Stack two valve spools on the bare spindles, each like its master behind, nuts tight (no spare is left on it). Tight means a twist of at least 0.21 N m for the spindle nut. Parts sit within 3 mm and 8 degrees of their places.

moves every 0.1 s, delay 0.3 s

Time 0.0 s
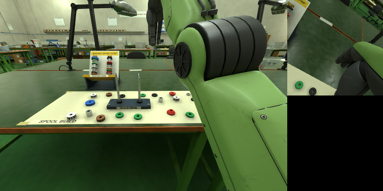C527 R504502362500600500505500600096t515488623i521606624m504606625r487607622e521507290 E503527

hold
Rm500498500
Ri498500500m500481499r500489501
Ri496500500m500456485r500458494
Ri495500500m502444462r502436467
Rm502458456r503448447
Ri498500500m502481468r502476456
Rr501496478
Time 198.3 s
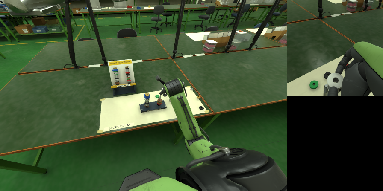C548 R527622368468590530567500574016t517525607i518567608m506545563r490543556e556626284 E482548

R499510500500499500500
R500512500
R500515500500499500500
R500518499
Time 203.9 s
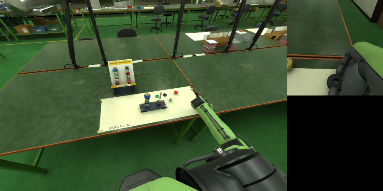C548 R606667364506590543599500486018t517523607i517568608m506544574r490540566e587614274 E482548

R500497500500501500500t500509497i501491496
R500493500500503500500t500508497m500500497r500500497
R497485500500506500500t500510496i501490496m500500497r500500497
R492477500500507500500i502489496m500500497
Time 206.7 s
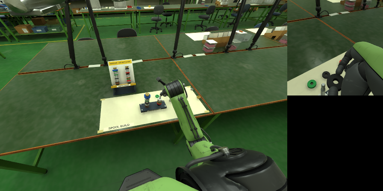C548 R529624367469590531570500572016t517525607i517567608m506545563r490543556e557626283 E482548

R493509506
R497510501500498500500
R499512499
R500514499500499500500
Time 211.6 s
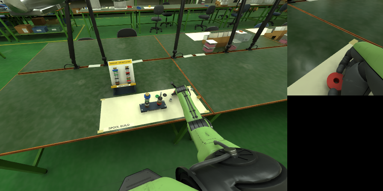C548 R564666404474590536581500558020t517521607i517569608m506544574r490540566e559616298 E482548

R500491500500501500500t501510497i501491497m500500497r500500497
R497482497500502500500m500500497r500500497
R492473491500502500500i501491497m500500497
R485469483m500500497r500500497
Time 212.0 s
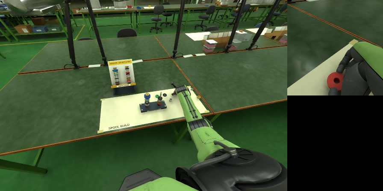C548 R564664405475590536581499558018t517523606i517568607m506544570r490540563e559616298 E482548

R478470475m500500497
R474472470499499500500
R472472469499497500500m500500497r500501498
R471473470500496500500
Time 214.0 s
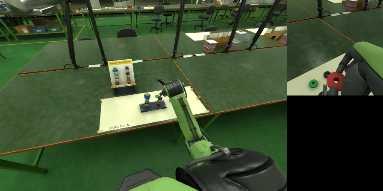C548 R527623368467590530568500574018t517524606i517568607m506545562r490542556e556627284 E482548

R499511501500499500500
R499513500500499500500
R499516499500498500500
R500520500
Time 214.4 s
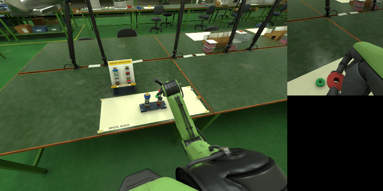C548 R524628370466590528564500577018t517524606i517568607m506545562r490542556e553628283 E482548

R500523500500498500500
R499523500500498500500
R499519500t501506498i501492498r500501500
R500512500t500502499i500497499
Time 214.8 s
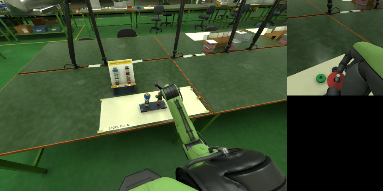C548 R524635370466590527562500579017t517524606i517569607m506545562r490542556e553629280 E482548

R500505500t500499500i500501500r500499500
Rt500497500i500502500r500499500
Rt500496501i500502500
Rt500495501i500503500
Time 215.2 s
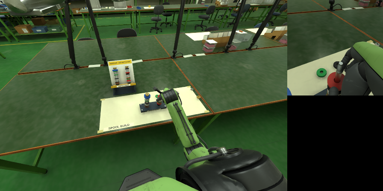C548 R524641370465590527561500580018t517525606i517570608m506545562r490543556e554631276 E482548

Rt499495500i499505500m500499505r500499504
Rm500498507r500499507
Rm500498508r500499508
R504493497500502500500m500500506r500499506
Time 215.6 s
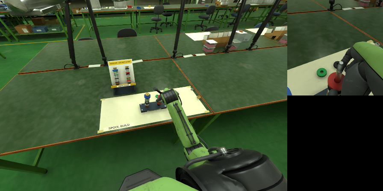C548 R524642370465590527561500580024t516520607i517573608m506545562r490542556e554631276 E482548

R510483492500505500500t501500500m500501505
R521487494500509500500r500500502
R533501501500512500500
R537515511500512500500
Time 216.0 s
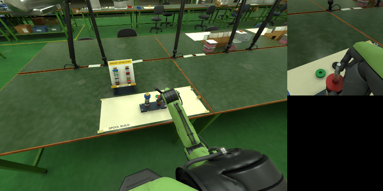C548 R525639369465590528562500578028t516517606i516576608m506543571r490540564e555630276 E482548

R537523520500511500500
R534528522500508500500
R530531520500506499500t500501500i500498500
R522530514t500505500i500495500
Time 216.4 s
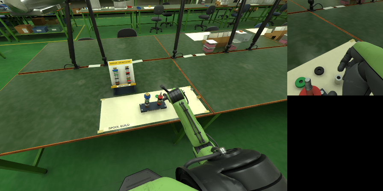C548 R539641372470590533574500567028t516517606i516576608m506544574r490540566e563627276 E482548

R513526508501499500500
R506518503i501495500
Rt500502500
hold
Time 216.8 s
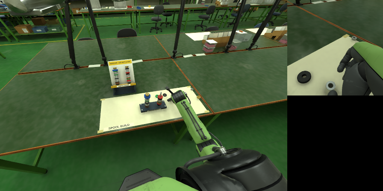C548 R550655379473590534579500562024t516520606i516573608m506544574r490540566e567625277 E482548

Rt500497500
Rt500499500
R499503502500499500500t500501499i500498499
R497508505500498500500t501506498i501495498m500500498r500500498
R495510506500497500500t501509498i501492497m500500497r500500497
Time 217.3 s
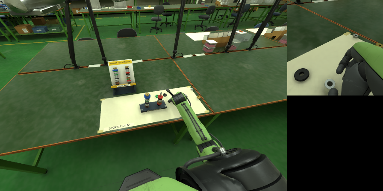C548 R551658380472590535578500563021t516521607i517569608m506544574r490540566e567626276 E482548

R496509504500497500500t501500501i500499501m500500501r500500501
R498507503500498500500t500502502i500497502
R499506502i500498502
R499504501500499500500t500503500i500496500
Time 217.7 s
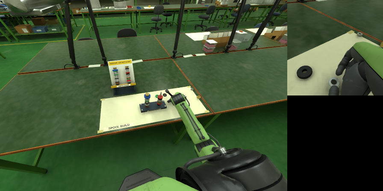C548 R549662382471590534576500565011t517528605i518563606m507544572r490540564e565626277 E482548

Rt500504499i500495500
Rt500502499i500498499r500500499
Rt501506497i501495497m500500497r500500497
Rt501509496i502492495
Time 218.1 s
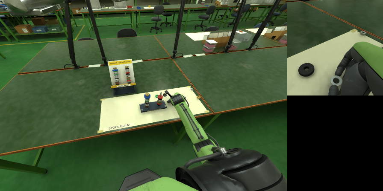C548 R549663382471590533575500566010t517528607i518562608m507544574r490540566e564626278 E482548

Rm500500497r500500497
R500495500500501500500t501509497i502490496m500500497r500500497
R500488499m500500497
R497477497500502500500m500500497r500500497
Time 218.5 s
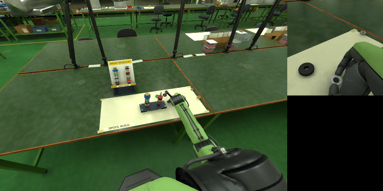C548 R549663382471590533575500566008t518530606i518562608m507544571r490540563e564627277 E482548

R492467493500502500500
R486461488t501509496i501490495m500500497r500501497
R480460484500499500500
R476461482500497500500
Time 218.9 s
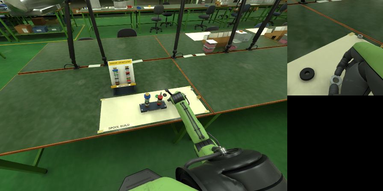C548 R547654381472590534577499564008t518530607i519562608m507544568r490540560e565626278 E482548

R475461482499497500500m500500497r500501498
R475461482499496500500
R475462482500495500500
R478467484500495500500
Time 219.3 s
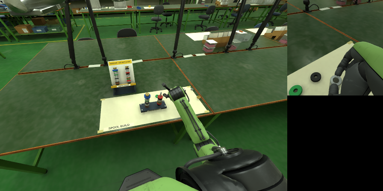C548 R538637373471590534575499566008t518530607i518562608m507544565r490542558e563626279 E482548

R483474489499496500500
R489485494
hold
hold
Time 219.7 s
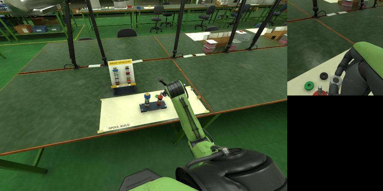C548 R530622366469590532570499571008t518530607i518562608m507544563r490542556e558626284 E482548

hold
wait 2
R492502507500496500500
R486504513500494500500
R489507511501495500500
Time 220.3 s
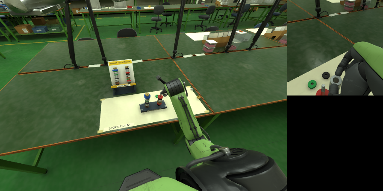C548 R529621366469590531570500571008t518530607i518562608m507544563r490542556e557626284 E482548

R495509506501497500500
R499511502
R500513500500499500500
R500516500500499500500
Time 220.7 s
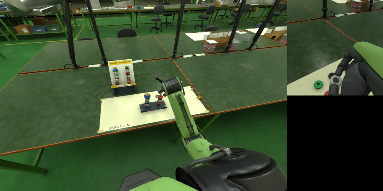C548 R525623370467590529565499576008t518530607i518562608m507544563r490542556e553627285 E482548

R500518500500499500500
R500518500500498500500
R500517500t500506497i502492496m500501500r500501499
R500512500t500502499i501497499r500501500
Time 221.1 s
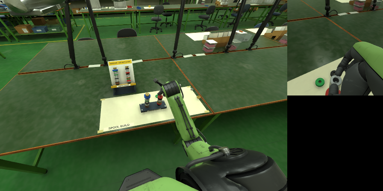C548 R524630370466590528563499577008t518530607i518562608m507544563r490542556e554628281 E482548

R500505500t500499500i500501500m500499500r500499500
Rt500497500i499502500m500499500r500499501
Rt500496501i499503500
Rt500495500i499504500
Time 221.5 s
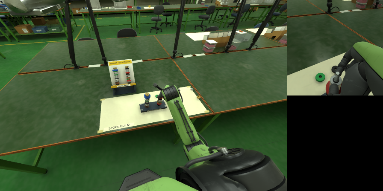C548 R524636370466590528562500578009t517530607i518562608m507545563r490543556e554630279 E482548

Rt499496499i499506499m500500505r500499504
Rm500500506r500499505
R500499500t500500499m500501507r500498506
R505491496500502500500t499495500i499506500m500500506r500499505
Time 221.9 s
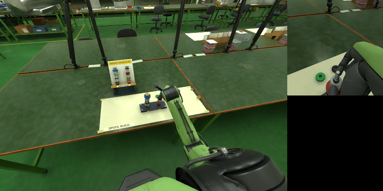C548 R524636370466590528562500578015t517525607i517566609m507544563r490542557e554630278 E482548

R510481492500505500500m500500505r500500504
R517477500500509500500
R523479514500511500500t500498500
R523492529500509500500r500500501
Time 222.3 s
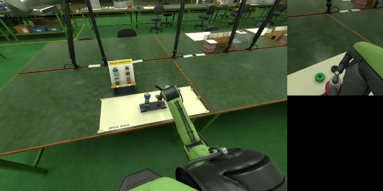C548 R526633369467590529564499577022t516522606i517572608m507544572r490540564e556629279 E482548

R520507538500506500500
R517518540
R515526538
R513534532
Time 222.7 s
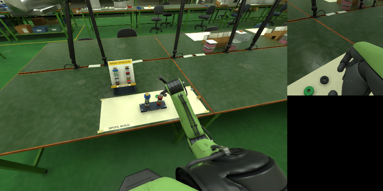C548 R535628377471590533574500567026t516518606i516575608m507544574r490541566e558623288 E482548

R511541524500498500500
R507544515501497500500
R504545507501496500500
R502539501501496500500
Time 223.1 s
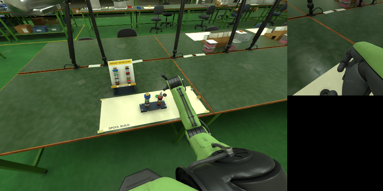C548 R541640393471590533575500567026t516518606i516575608m507544574r490540566e556621292 E482548

R501529499501497500500
R501517499500498500500
R500506500
hold
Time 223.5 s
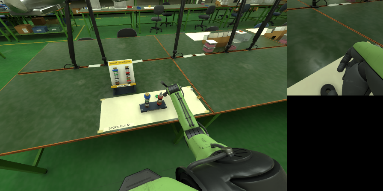C548 R542658396469590532571499570026t516518606i516575608m507544574r490540566e555623290 E482548

hold
hold
hold
hold
R501500500
